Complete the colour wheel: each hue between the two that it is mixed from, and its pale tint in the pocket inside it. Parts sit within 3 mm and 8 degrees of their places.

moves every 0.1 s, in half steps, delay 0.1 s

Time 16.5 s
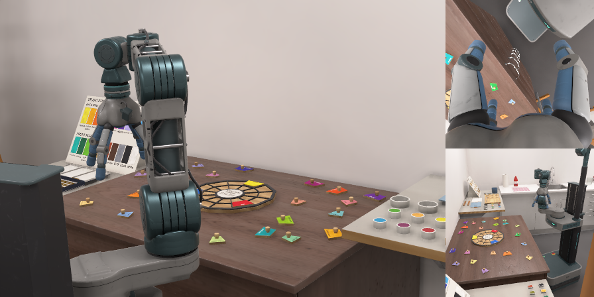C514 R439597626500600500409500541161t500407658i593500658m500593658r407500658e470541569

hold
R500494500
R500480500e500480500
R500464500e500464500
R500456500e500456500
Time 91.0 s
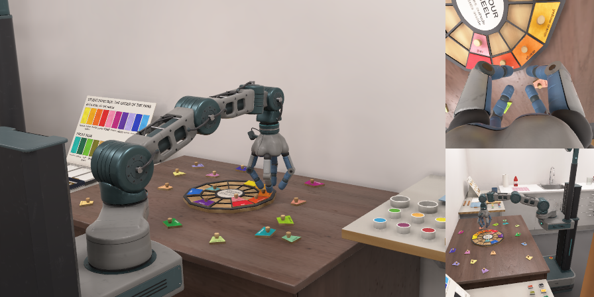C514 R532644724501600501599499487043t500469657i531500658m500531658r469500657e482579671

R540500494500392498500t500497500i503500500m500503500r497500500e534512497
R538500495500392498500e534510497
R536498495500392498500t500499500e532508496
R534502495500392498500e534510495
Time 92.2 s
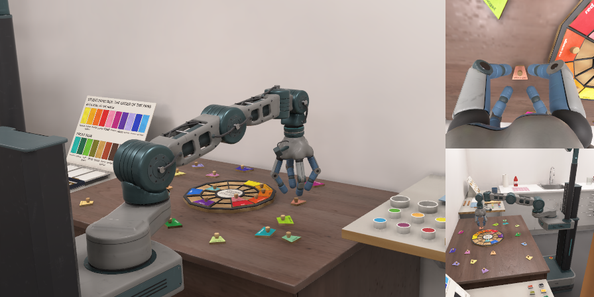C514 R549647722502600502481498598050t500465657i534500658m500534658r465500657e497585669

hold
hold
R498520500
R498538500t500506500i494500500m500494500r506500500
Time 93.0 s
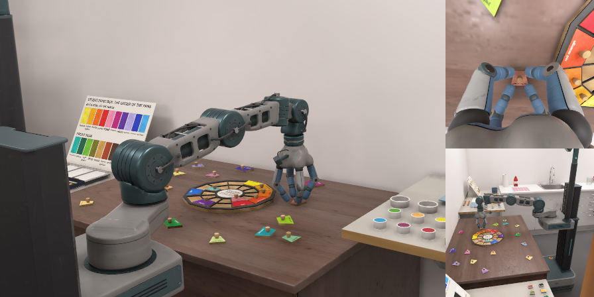C514 R549654722502600502482498598031t500476658i525500658m500525658r474500657e496588669

Rt500506500i494500500m500494500r507500500
Rt500504498i495500497m500495497r505500498
Rt500506495i491500494m500491494r508500495
R500498500t500509494i486500492m500487492r512500492
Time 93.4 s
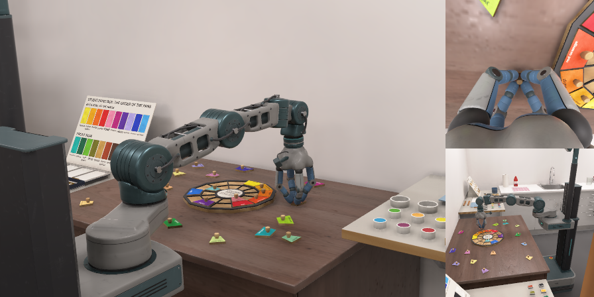C514 R549654722502600502482498598014t500483658i516500658m500516658r484500658e496588669

R500488500
R498476500500504500500
R488464504500520502500
R473458508500540502500
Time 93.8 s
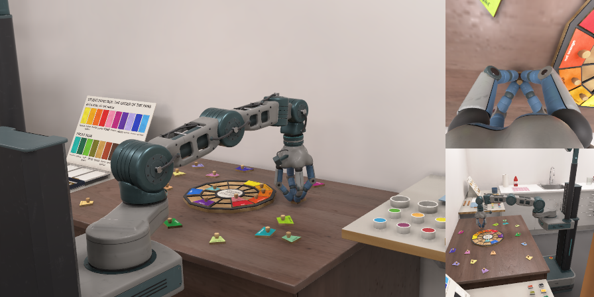C514 R549652722502600502483498598012t500483657i516500657m500514656r485500655e496587669

R454460515500562502500
R434470517501582504500
R420480521501596504500
R410488523498604502500e427476514
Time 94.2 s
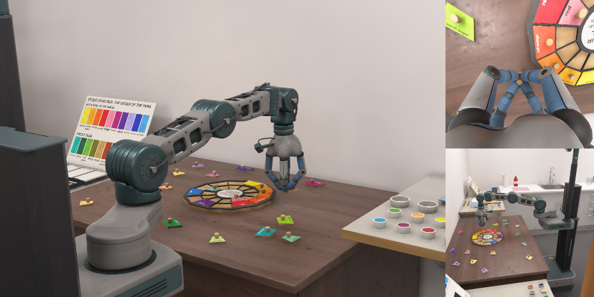C514 R540645724501600502524498597012t500483657i516500657m500514656r486500655e490580670

R405496528498606502500e428488516
R407502527498604502500e434494515
R424506521498598502500e447496512
R440508517498586502500e458498506
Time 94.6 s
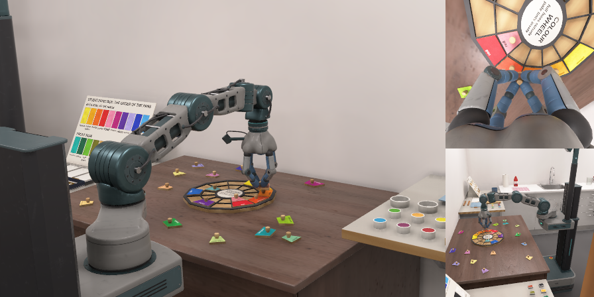C514 R520643730501600501584499554012t500483657i516500657m500514656r486500655e475576673

R459512512498564502500e474502504
R475514508500540500500e482504504
R488510504500520500500
hold
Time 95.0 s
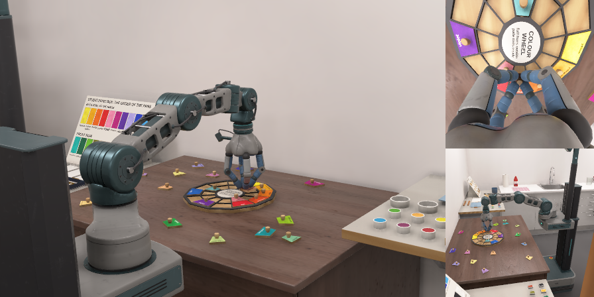C514 R511646732500600500600500509012t500483657i516500657m500514656r486500655e468577674

hold
R502500500500500500500
R500500500
hold
R502504498
R506516497
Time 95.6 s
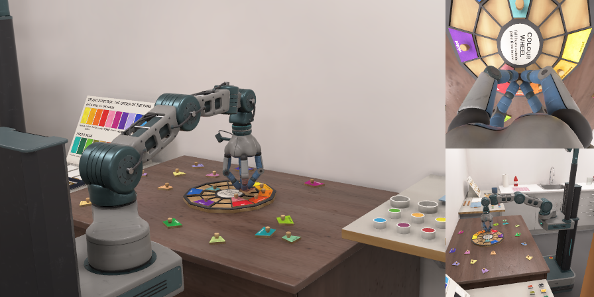C514 R510646733500600500600500506012t500483657i516500657m500514656r486500655e468577674

R506522497
R504522497
R502516498
R500512500
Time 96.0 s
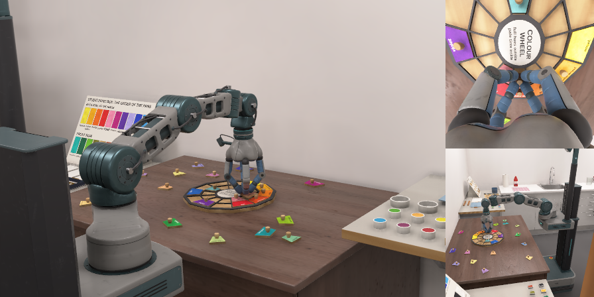C514 R511650732500600500600500506012t500483657i516500657m500514656r486500655e469578674

R500508500500502500500t500503499i496500498m500496499r503500499
R500504500t500498501i503500501m500502501r498500501
Rt500495501i505500501m500504501r496500501
R500502500t500494501i506500501m500506501r494500501
